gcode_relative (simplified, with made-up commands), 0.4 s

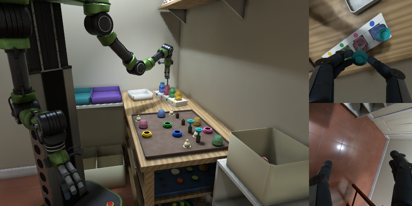R 471 -319 856, 66 -17 -73, 71 -18 68, 126, tips 0 -75 146, 12 74 147, -12 74 147. L 158 873 994, 1 -1 -100, -36 93 -2, 30, tips 0 23 145, 12 -24 146, -12 -24 146. Base. Camera 994 -642 1350, -51 80 -32, 84 54 0

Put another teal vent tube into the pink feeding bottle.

T2 G91 G1 X0.3 Y-1.0 Z-9.5 A0.0 B0.0 C0.0 S15.8
